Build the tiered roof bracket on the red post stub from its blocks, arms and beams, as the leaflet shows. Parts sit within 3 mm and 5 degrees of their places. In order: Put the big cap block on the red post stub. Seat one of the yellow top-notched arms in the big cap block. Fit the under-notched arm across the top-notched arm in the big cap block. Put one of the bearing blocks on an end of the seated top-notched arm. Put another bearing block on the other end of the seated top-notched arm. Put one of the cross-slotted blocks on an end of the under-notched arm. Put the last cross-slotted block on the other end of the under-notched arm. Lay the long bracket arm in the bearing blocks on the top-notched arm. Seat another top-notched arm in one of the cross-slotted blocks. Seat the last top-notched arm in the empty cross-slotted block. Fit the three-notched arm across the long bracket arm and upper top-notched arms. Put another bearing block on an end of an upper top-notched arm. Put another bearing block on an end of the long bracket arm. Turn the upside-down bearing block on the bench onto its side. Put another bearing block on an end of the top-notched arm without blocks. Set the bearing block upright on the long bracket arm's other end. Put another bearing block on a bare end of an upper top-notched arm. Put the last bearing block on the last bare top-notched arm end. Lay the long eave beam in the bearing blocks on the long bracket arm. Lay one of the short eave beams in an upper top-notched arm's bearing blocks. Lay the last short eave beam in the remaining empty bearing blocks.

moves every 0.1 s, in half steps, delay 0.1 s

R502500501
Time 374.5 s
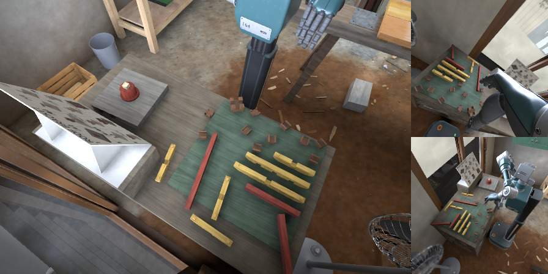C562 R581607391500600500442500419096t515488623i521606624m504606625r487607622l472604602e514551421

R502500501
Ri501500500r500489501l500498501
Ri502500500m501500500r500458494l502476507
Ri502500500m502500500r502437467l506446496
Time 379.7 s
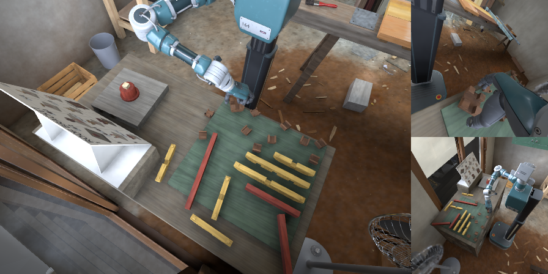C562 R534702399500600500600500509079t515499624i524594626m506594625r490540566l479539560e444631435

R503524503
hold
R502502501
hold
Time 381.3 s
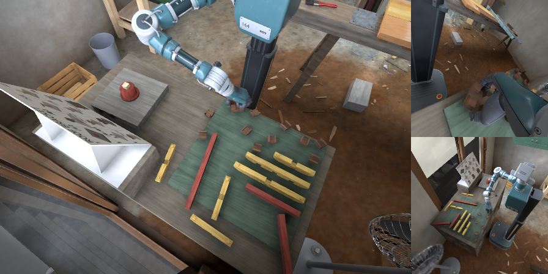C562 R533705399500600500600500509053t515513624i523582625m506581625r490540563l479539557e444633435

R490444503t500516498
R473450505500502500500r500500497l500500498
R444456507500508500500r500500497l500500498
R407456510502512501500
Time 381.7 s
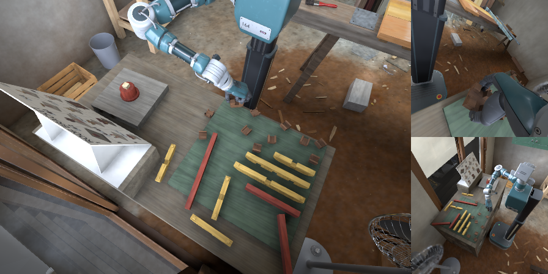C562 R529694400500600500600500508053t515513624i523581625m506581625r491540560l479540554e439626441

R382456511502514501500e453466613
R373458514500516500500r499501498l500501498e464470619
R373460514500516500500e476478615
R373462514502516501500e484480605
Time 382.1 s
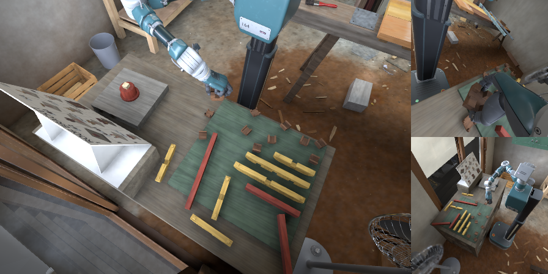C562 R503685402500600499600500497053t515513624i523581625m506581625r490540557l479541552e431619466

R375466515501516503500r500502499l500501499e493480592
R375468515501518503500e499486581
R371468513502518501500e502486567
R368472514502516501500e504490557
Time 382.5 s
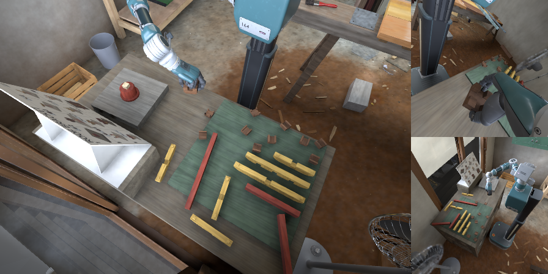C562 R476678405500600500599500484053t515513624i523581625m507581625r490542556l478542551e431616484

R366474516501516503500
R368480516501518503500
R368486516502518501500
R368490516500516500500
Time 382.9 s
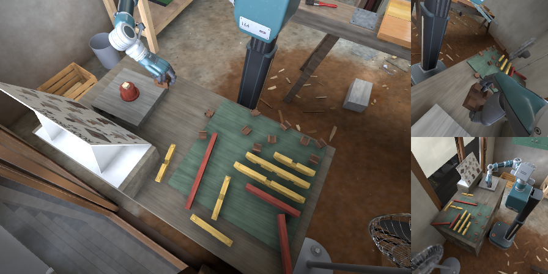C562 R447673409500600500596500471053t515513624i523581625m507581625r490542556l478542551e432615492

R366492516501516503500e497496492
R366492516501518503500e496494477
R384498512501516503500e495498468
R415508511501512503500
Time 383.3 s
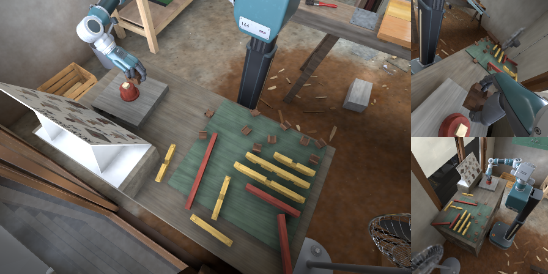C562 R418671413501600500591499459053t515513624i523581625m507581625r490542556l478542551e431615489

R449518504
R482530502
R500532500
R504520500
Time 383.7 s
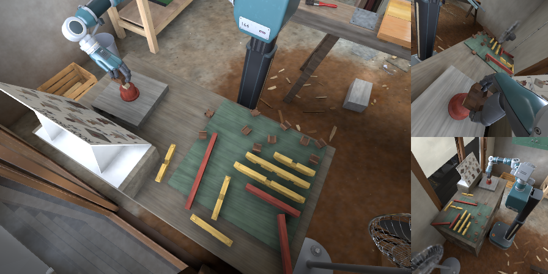C562 R408676414501600500590500456053t515513624i523581625m507581625r490542556l478542551e431617486

R504510500
hold
hold
hold
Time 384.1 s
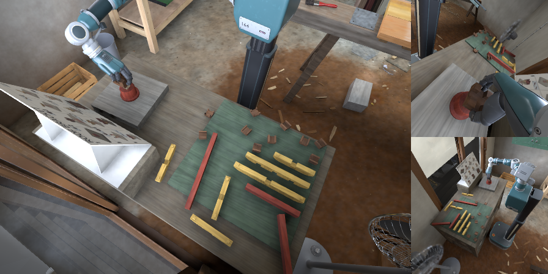C562 R408678413500600500590500456053t515513624i523581625m507581625r490542556l478542551e431617486

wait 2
R506500500499502502500
R508502501500502504500
R506504502
R504504501
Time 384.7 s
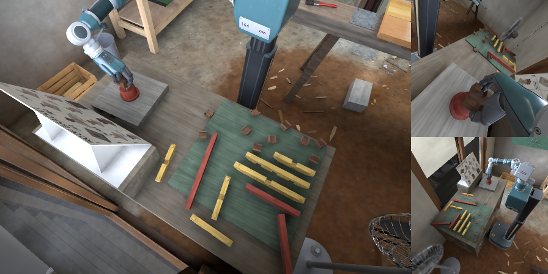C562 R408679414498600501590502455053t515513624i523581625m507581625r490542556l478542551e431617487

hold
hold
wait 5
R504502501
R504504501
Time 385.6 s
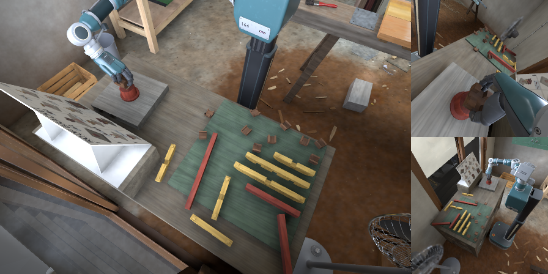C562 R409680414498600501590502455053t515513624i523581625m507581625r490542556l478542551e431618487

R504506501
R504506501499500502500
R504506500
R504506501
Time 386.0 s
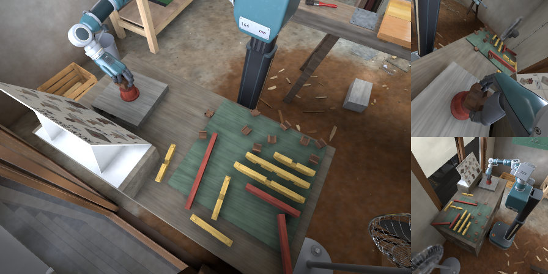C562 R409681414498600500590502456053t515513624i523581625m507581625r490542556l478542551e431618487

R504506501
R503506499
R503506499
R502506501
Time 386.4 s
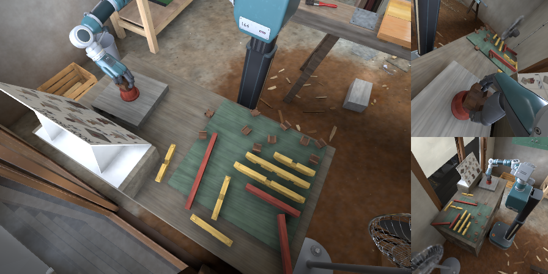C562 R409683413498600500590502455053t515513624i523581625m507581625r490542556l478542551e431619486

R504504501
hold
hold
hold
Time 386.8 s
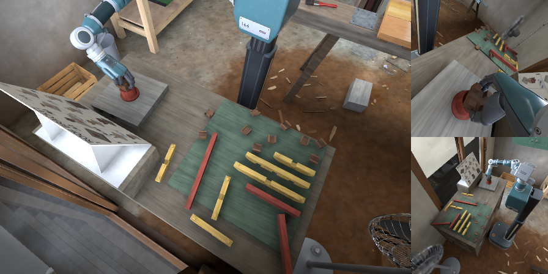C562 R409684414498600500590502456053t515513624i523581625m507581625r490542556l478542551e431619486

hold
R502500501t500508500i500496500m499495500
Rt500501500i500499500m500499500
Rt500499500i500501500m500501500
R504498501t500499500i500502500m500502500
Rt500498500i500502500m500502500
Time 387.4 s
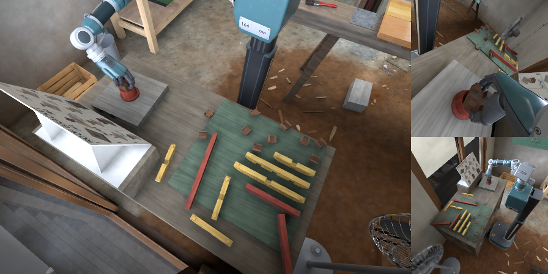C562 R409684414498600500590502456056t515511625i524582625m507583625r490542556l478542551e431619486

R504492501t500497500i500503500m500502500
R503466499t500492500i500508500m500508500r500500503l500499503
R501440498t500492500r500499504e500478500
R489420496500510500500r500497504l501498506e498472499
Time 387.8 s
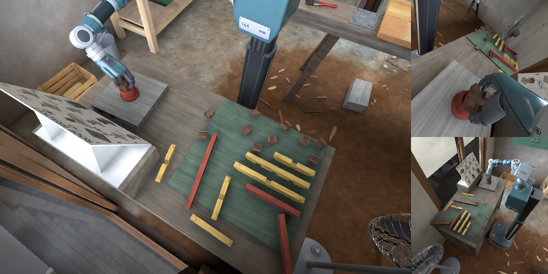C562 R408679413498600500590502456068t515506625i524589626m506588625r490542558l478541552e431617487

R477412493501522498500t500498500r500499505l500499504e500476496
R459402489501536498500r500499505l500500503e500472489
R447394487500548500500r500500504l500500502
R438396483500556500500
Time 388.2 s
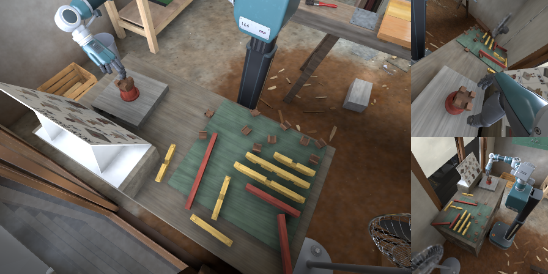C562 R400657411499600501576502435074t515502625i524591625m506591625r490540564l478540557e431610486

R435404484499556497500r500500502
R439422486498552499500r500500501l501500501
R450446490500544500500
R471476493500526500500
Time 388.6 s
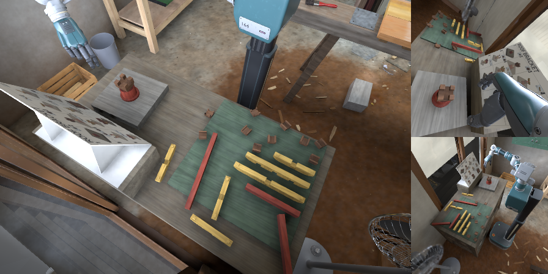C562 R387642408500600500549500413074t515502625i524591625m506591625r490540566l479540559e431605482

R488498498499512502500l500499501
R500506500
R504502501
hold
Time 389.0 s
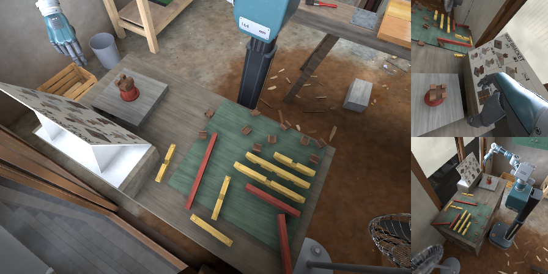C562 R384641408500600500541500409074t515502625i524591625m506591625r490540566l479539560e431605482

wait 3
R506498502
hold
hold
R506498500
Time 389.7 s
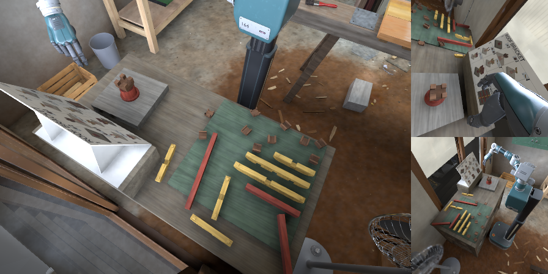C562 R384641408500600500541500409074t515502625i524591625m506591625r490540566l479539560e431605482

hold
B500500501
B500503509
B501508524
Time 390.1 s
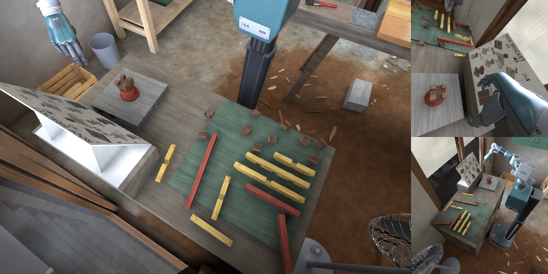C562 R385641406500600500542500409074t515502625i524591625m506591625r490540566l479539560e431605481

B501514540
B501518554
B501522564
B502523569
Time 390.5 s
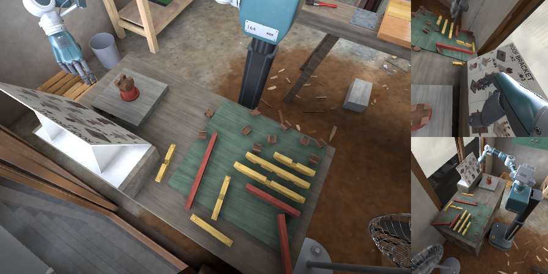C562 R402641376500600500555500416074t515502625i524591625m506591625r490540566l479539560e436605457

B502523568
B501521563
B501519554
B501514542
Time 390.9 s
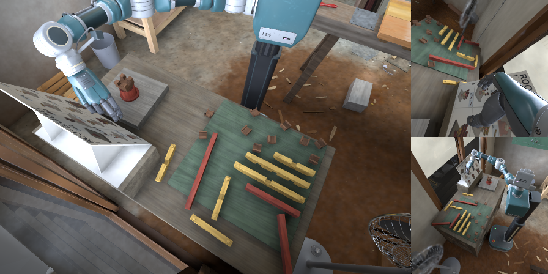C562 R429641343500600500570500428074t515502625i524591625m506591625r490540566l479539560e447605429

B501509526
B500503512
B501503511
B504506523
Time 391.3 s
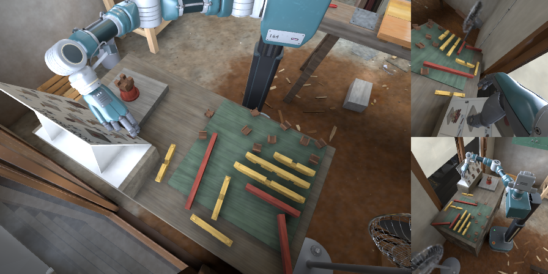C562 R438641334500600500574500432074t515502625i524591625m506591625r490540566l479539560e452605421

B507512541
B508517556
B509520566
B510521570
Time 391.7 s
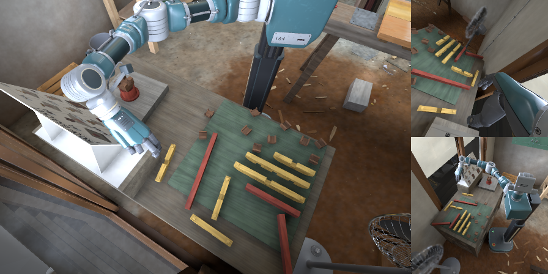C562 R464641310500600500583500444074t515502625i524591625m506591625r490540566l479539560e464605398

B510521568
B509519563
B508516553
B506512541
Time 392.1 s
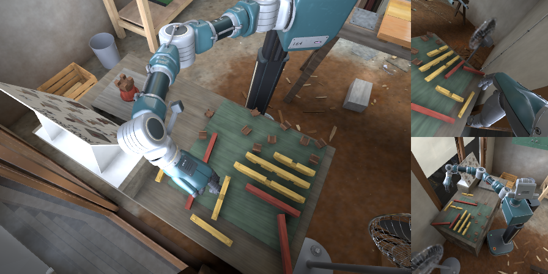C562 R504641285500600500593500463074t515502625i524591625m506591625r490540566l479539560e484605373

B504507525
hold
hold
hold
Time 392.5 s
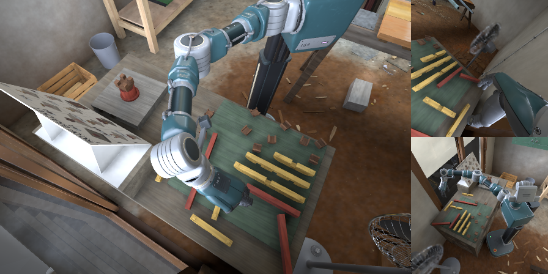C562 R509641283500600500594500465074t515502625i524591625m506591625r490540566l479539560e489605368

hold
hold
hold
hold
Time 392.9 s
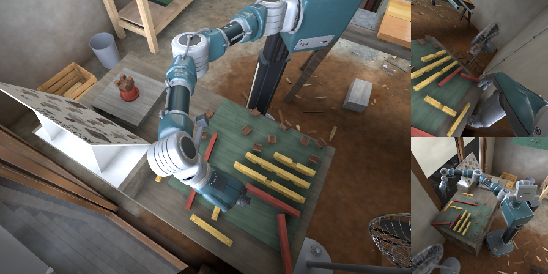C562 R510641282500600500594500465074t515502625i524591625m506591625r490540566l479539560e489605368

hold
R500522504
R500548504
R500568504
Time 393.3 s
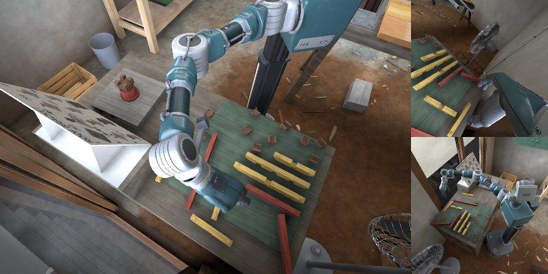C562 R509646282500600500594500465074t515502625i524591625m506591625r490540566l479539560e489607368

R500574504
R500578504
R500578504
R500578506500502500500e500526500
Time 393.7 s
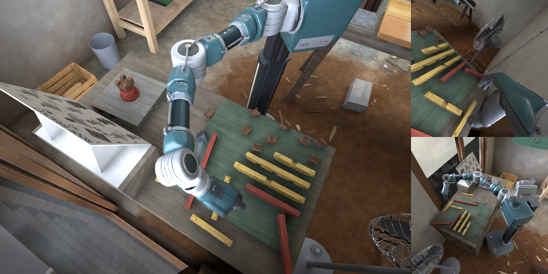C562 R509663283500600500594500465074t515502625i524591625m506591625r490540566l479539560e488614369

R500580506e503526499
R500578506e505526491
R500578504
R500576504
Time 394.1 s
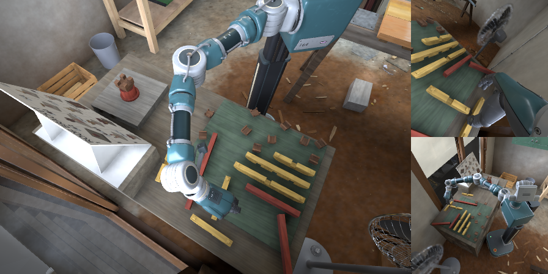C562 R509680283500600501593500464074t515502625i524591625m506591625r490540566l479539560e488619369

R500576504
R500566504
R501552503
R503528503
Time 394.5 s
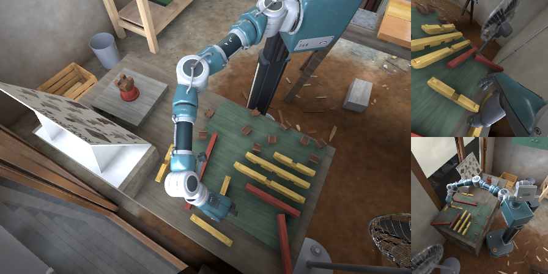C562 R508695283500600501593500464074t515502625i524591625m506591625r490540566l479539560e490626367

R503508503
hold
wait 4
R501496503
hold
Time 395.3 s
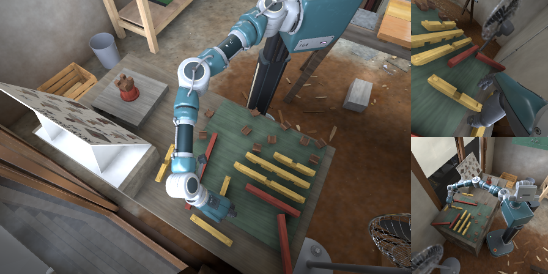C562 R508696283500600500593500464074t515502625i524591625m506591625r490540566l479539560e490626367

hold
hold
R500518500t500504500i500495500m500494500
R499540497t500510500i500489500m500489500
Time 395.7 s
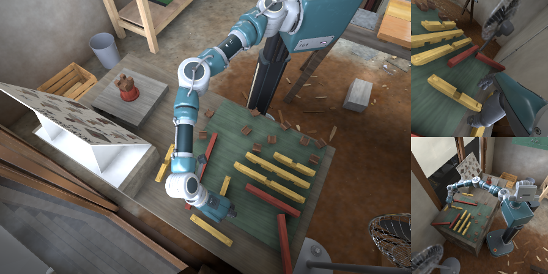C562 R508697283500600500593500464072t515503625i524590625m506590625r490540566l479539560e491627366

R501548498t500511500i500488500m500488500
R502540501t500510500i500489500m500490500e523520483
R503522503t500508500i500495500m500495500
R503506503t500502500i500497500m500497500
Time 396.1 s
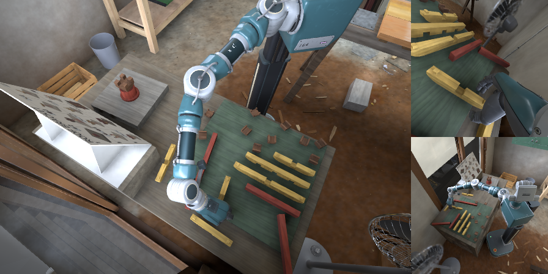C562 R508706282500600501593500464046t515515625i524576626m506577625r490540566l479539560e495631364

R502500505t500503500
Ri500497500m500498500
Rt501507499i500495499m500496499r500501498l500501498
Rt500504500i500497500m500497500r500501500l500501500
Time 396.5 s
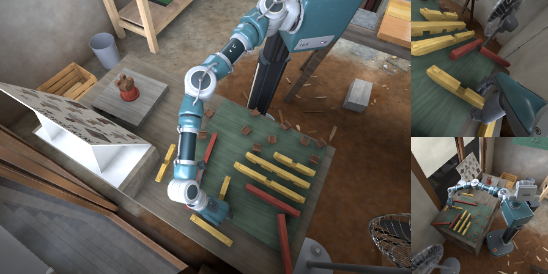C562 R508706282500600500593500464040t515519625i524573625m506574625r490540566l479539559e495631364

Rt500508500i500494500m500493500r500500501
Rt500511500i500489500m500489500l500500501
Rt500511500i500488500m500488500
Rt500504500i500496500m500498500
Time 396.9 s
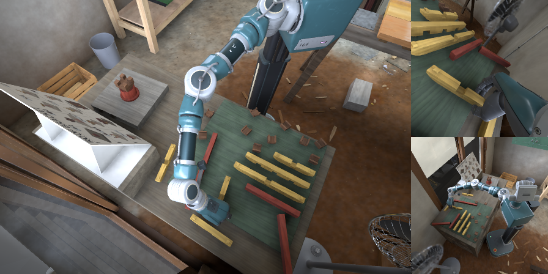C562 R508706282500600500593500464018t515530625i524563625m506563625r490540566l478540560e495631364

Rt500505498i499499499m500499499r500500499l501500499
Rt501512496i499496498m500496498r500500497l501500497
Rt501516495i499493498m499493497
Rt501514496r500500497l501500497
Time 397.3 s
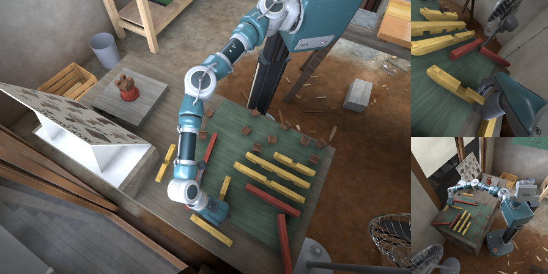C562 R508706282500600500593500464016t515532624i524563625m506563625r490540564l479540557e495631364

Rt501514496i499491498m499492497r500500497
R503494503i499491497r500500497l500500498
R503484503m500492497r500500497l500500498
R502474505t502515495r500500497l500500498
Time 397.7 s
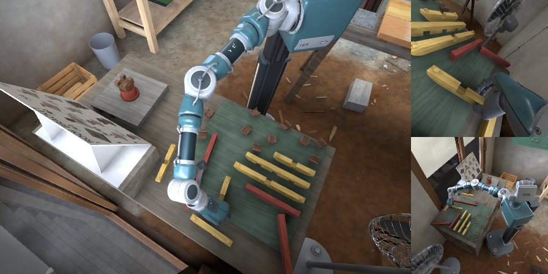C562 R508705282500600500593500464015t515532624i524562625m506562625r490540561l479540555e494631364

R502462505
R502454505r500501497l500501498
R497454514500502500500
R486452527500506500500
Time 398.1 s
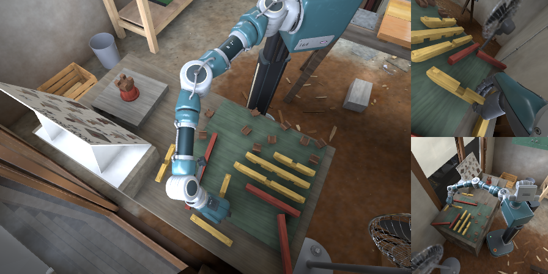C562 R508697283500600500593500464015t515532624i524562625m506562625r491541557l479540552e490627367

R461450552500516500500t501515495r499501499l500501499
R442446574500526500500
R430446589501530498500
R427448590501530498500r500502499
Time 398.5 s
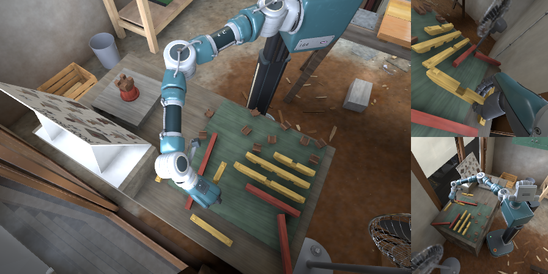C562 R494684300500600500585500447015t515532624i524562625m506562625r490542557l478541551e476620386

R428454588501532498500
R430458589503532499500
R429458591503530499500
R429456591503530499500e481486606
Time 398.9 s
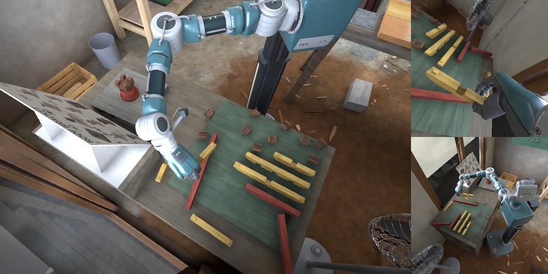C562 R480676316501600501572500430015t515532624i524562625m506562625r490543556l478542551e468615410

R429458593503532499500e489492607
R428462595503532499500
R428466595501532498500
R429470593500532500500
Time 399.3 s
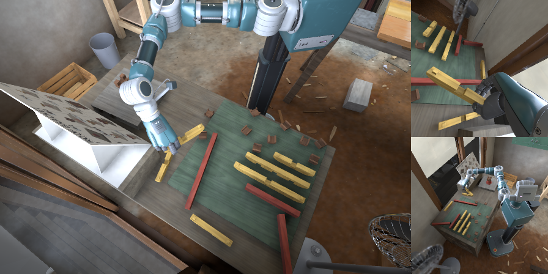C562 R462668338502600501550500414015t515532624i524562625m506562625r490543556l478541551e467612433

R427472590500532500500
R427474592503532499500
R429480593503532499500
R430484595503534499500
